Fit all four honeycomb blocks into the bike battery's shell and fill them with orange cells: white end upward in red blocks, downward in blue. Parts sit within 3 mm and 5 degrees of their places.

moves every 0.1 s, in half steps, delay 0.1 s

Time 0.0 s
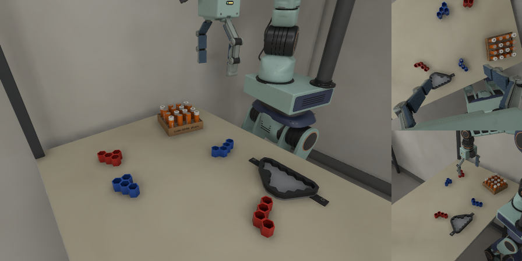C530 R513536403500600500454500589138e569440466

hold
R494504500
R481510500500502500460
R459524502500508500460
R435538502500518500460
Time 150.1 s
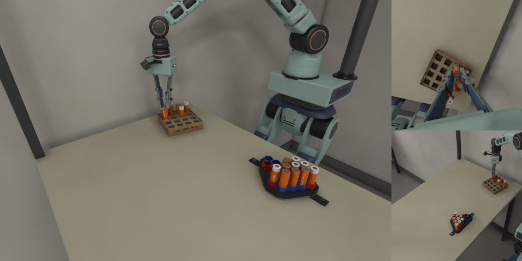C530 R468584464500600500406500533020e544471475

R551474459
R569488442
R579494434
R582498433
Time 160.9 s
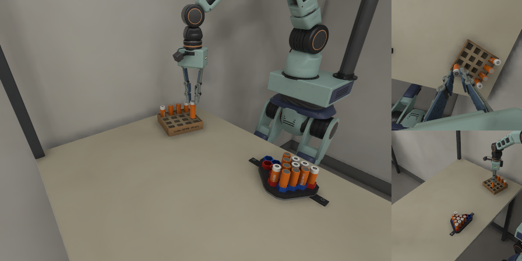C530 R498577453500600500406500533020e565454473

R567500412
R567500412
R567502412
R567500412
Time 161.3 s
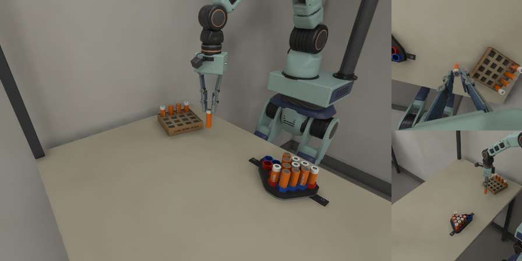C530 R514577434500600500406500533020e572451467

R567500412
R567500412
R565500414e529504464
R567500412
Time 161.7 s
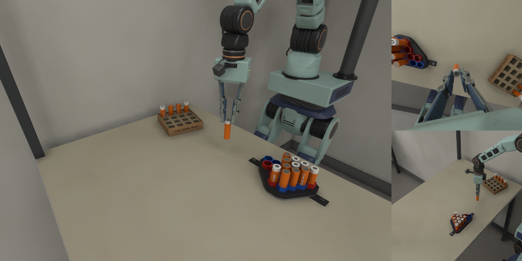C530 R528577415500600500406500533020e578451461

R568500410
R567500412
R567504412
R563508417
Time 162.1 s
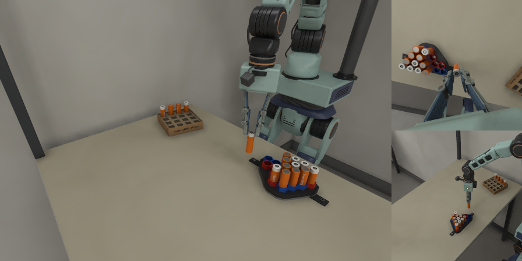C530 R544578395500600501406500533020e584453452

R554512428
R545514439
R531510458
R520508475
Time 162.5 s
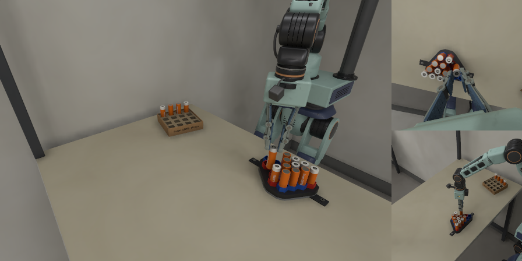C530 R555580380500600501406500533020e588458443

R508504491
hold
hold
hold
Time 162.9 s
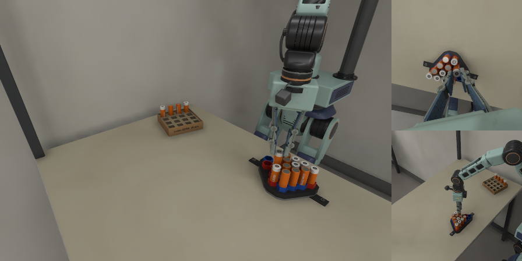C530 R557581378500600500406500533020e588459441

hold
R500500500
R501504498
R501508498
R501510498
R500508500
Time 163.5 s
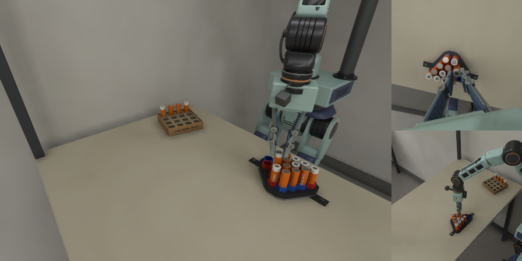C530 R557582378500600500406500533020e588459441

R500510500
R500510500
R500510500
R499510502
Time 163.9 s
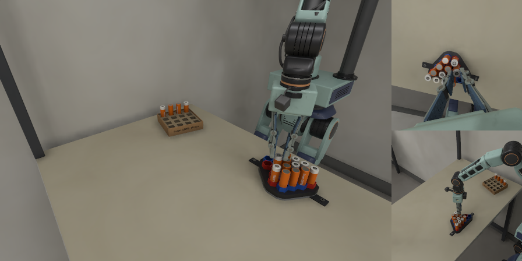C530 R557584378500600500406500533020e588460440

R499510502
R500508500
hold
hold
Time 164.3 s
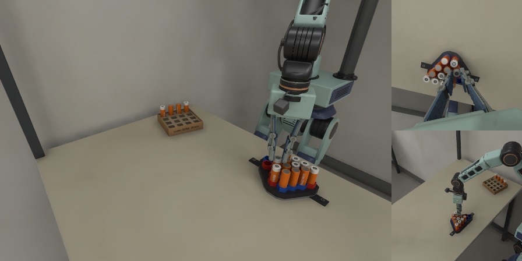C530 R557586378500600500406500533020e587461439

hold
R500500500500500500512
hold
hold
hold
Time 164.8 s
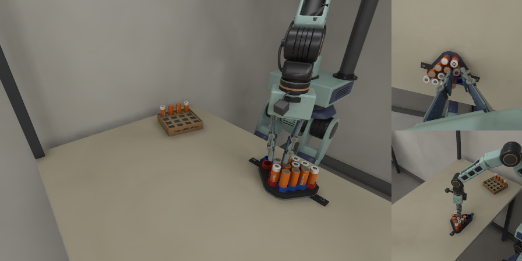C530 R557587378500600500406500533029e587461439

hold
hold
hold
R499486502
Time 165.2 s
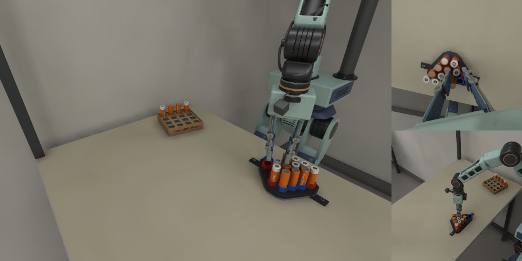C530 R557587378500600500406500533032e587461439

R495470508
R479460534
R462460561
R450468577
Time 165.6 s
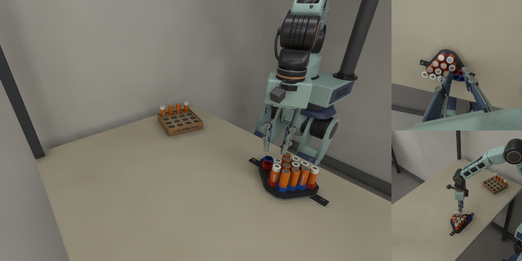C530 R554580383500600500406500533032e588458443

R445480588500500500500
R443492592
R442496593
R441498591
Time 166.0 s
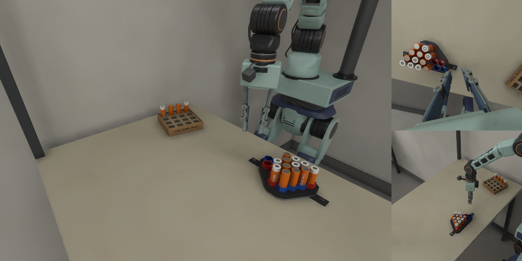C530 R541576403500600499406500533032e585451455

R441500591
R442500593
R443498592
R442498593
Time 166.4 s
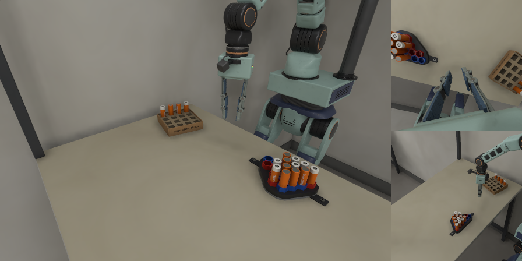C530 R528576423500600499406500533032e581449464

R440498592
R441498591
R440498592
R442500593
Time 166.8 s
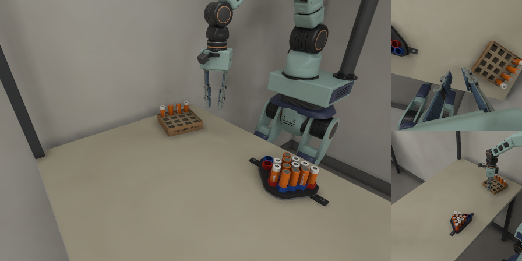C530 R515575443500600499406501533032e576449471

R442500593
R443500592
R440502592
R440508592
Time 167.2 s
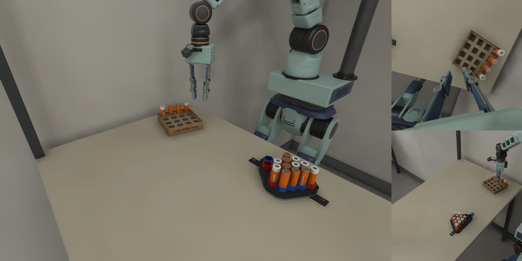C530 R502575464500600499406501533032e570450477

R445516588e459520517
R455526573
R466534554
R482532529
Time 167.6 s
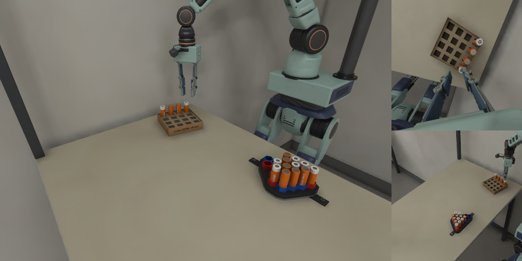C530 R490580481501600499406501533032e560455482

R494526510
R498514499
hold
hold
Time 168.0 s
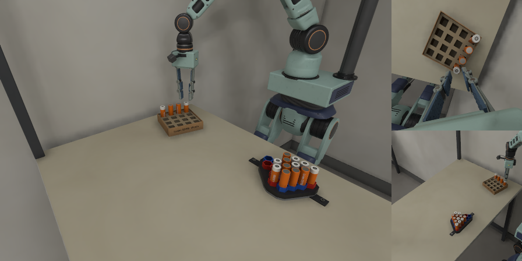C530 R489585484500600499406500533032e556458483

hold
R500500500
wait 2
R500514500
R498526499
R498526499
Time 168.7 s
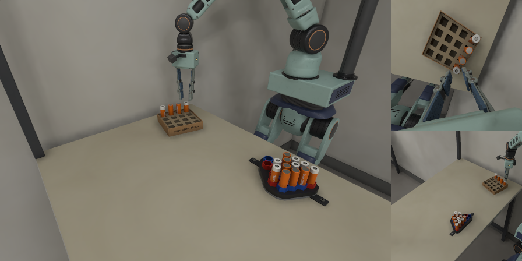C530 R489585484500600499406500533032e555458482

R500518500
R502510501
hold
R499502502
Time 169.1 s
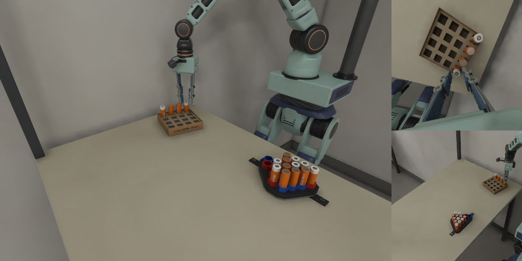C530 R489590483500600499406500533032e553460482

R500502500500500500479
R500500500
hold
hold
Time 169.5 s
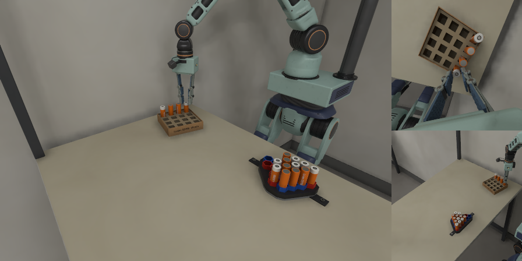C530 R489590483500600499406500533021e553460482

hold
hold
R500500500
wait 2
R500486500
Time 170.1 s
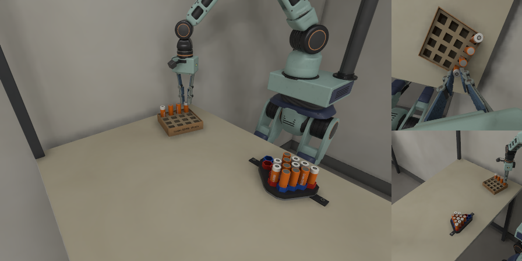C530 R488590484500600499406500533020e553460482

R500470500
R501454498
R504446493
R519454474
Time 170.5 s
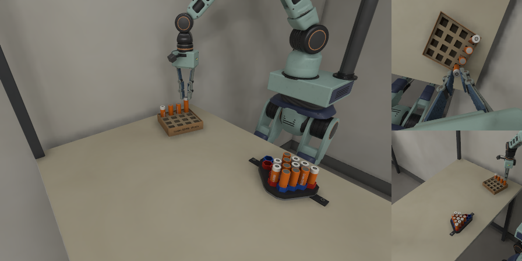C530 R489583483500600499406500533020e556458483

R535470451
R549486429
R556496417
R557500415
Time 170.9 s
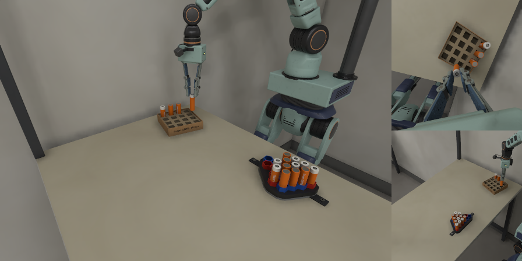C530 R497577471499600500406500533020e565452480

R560500415
R561500413
R561500413
R559500417
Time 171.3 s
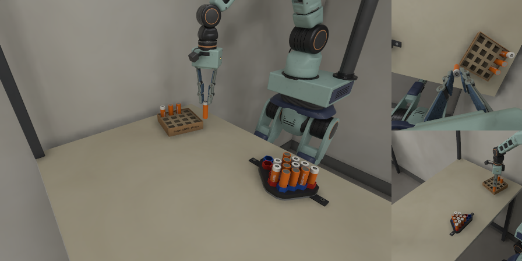C530 R511577453499600500406499533020e573449474

R560500415
R558500414
R558500414
R561502413
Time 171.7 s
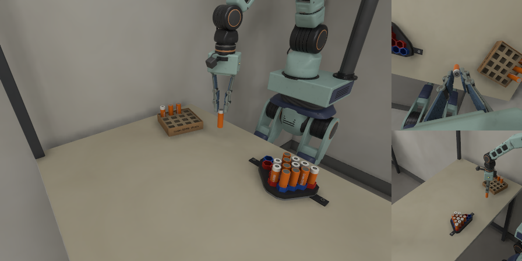C530 R524577434500600500406500533020e579448469

R560500415
R560500415
R560500415
R558500414
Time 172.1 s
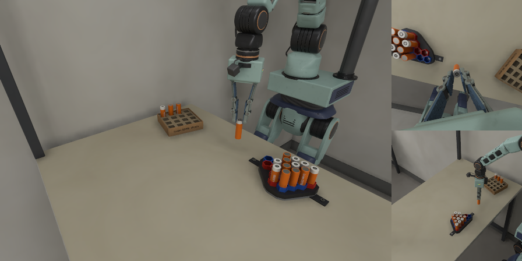C530 R538577415500600500406500533020e583449462

R559502417e521510459
R559504417
R556506417
R549512429
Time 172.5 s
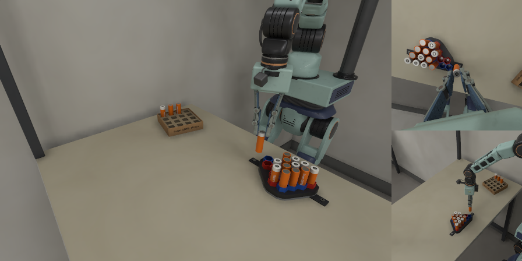C530 R551578396500600500406500533020e588451453

R540514443
R526510462
R515506479
R506504490
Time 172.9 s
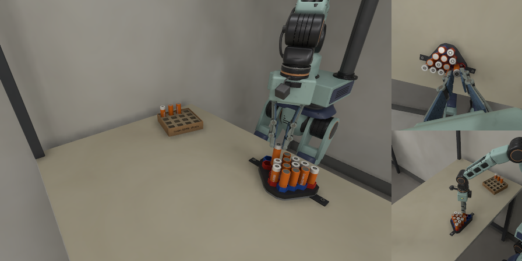C530 R559581385500600500406500533020e590455446

hold
hold
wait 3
R500502500
R500504500
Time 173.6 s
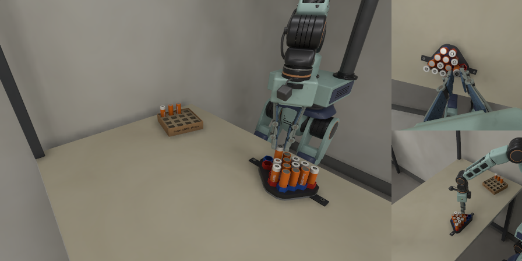C530 R559581384500600500406500533020e590455445

R500508500
R500510500
R500510500
R500510500
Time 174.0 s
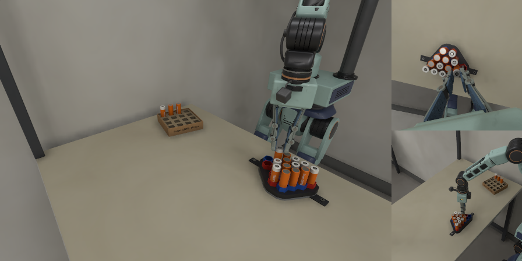C530 R559583384500600500406500533020e589456444

R500510500
R500510500
R500510500
R500510500
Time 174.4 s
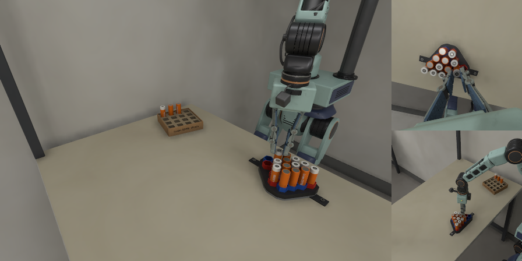C530 R559585384500600500406500533020e589457443

R500506500
hold
hold
R500500500500500500512
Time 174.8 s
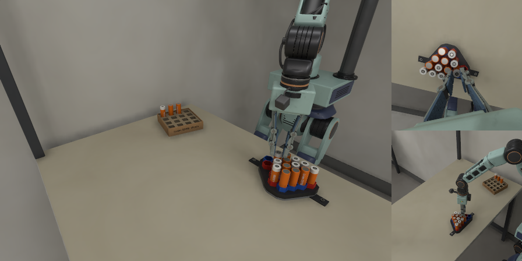C530 R559586384500600500406500533020e589457443

hold
hold
hold
hold
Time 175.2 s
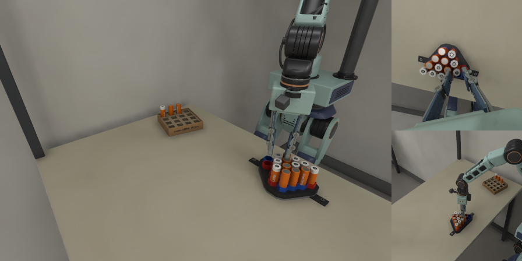C530 R559587384500600500406500533032e589457443

hold
R497484501
R493470507
R477462530
R456460555
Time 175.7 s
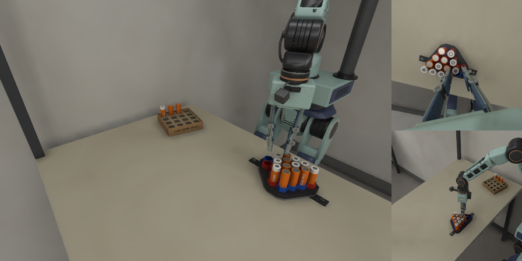C530 R558582386500600500406500533032e589456445

R441468572
R436482580
R434492584
R432496583
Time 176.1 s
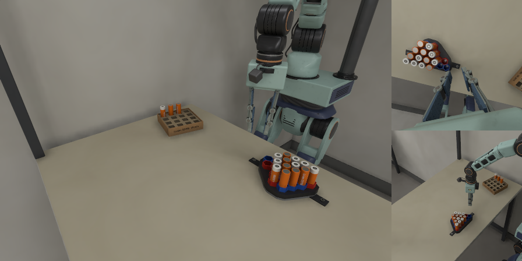C530 R545576402500600499406500533032e586451455

R431498584
R431500584
R432500583
R431500584
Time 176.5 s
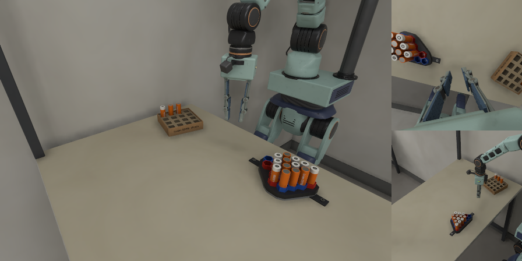C530 R529576420500600499406500533032e582449463

R433498585
R433498585
R432500583
R432500583
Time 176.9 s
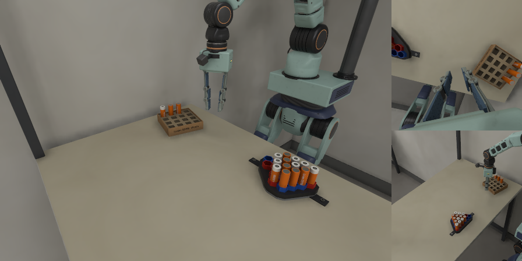C530 R514576439500600499406501533032e575449469

R431498584
R430498586
R431500584
R434502584
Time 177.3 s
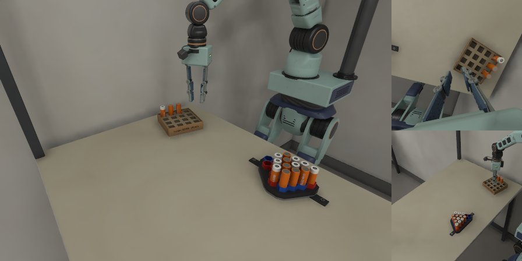C530 R499575457500600499406501533032e568452474

R434508584e457526516
R436516580e454530514
R445528565e454530516
R462536547e460528515
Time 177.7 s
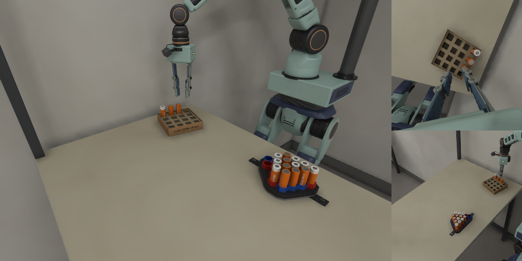C530 R484578475501600499406501533032e558457479

R480534525
R493524507
R499512502
hold
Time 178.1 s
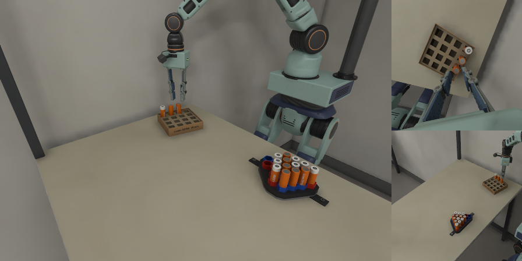C530 R480584480500600499406501533032e551462481

hold
hold
hold
R500514500
R501526498
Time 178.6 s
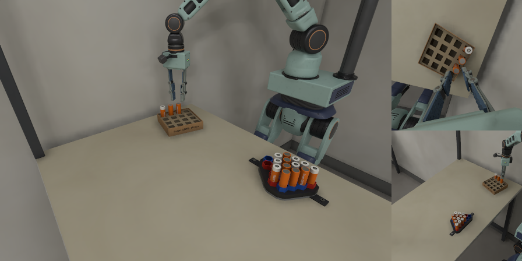C530 R480585480500600499406500533032e551462481

R501526498
R500518500
R500510500
R500504500
